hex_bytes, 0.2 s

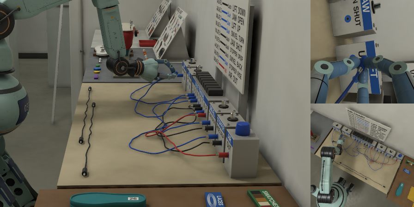R 79 469 2081, 86 22 47, 47 -71 -53, 8, tips 0 -13 145, 10 5 144, -10 7 145. Base. Camera 1344, 1 28 96, 100 -2 0

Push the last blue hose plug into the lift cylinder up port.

7C57AD82974C703945F788008007F37F28007F380D7F47E7800800800
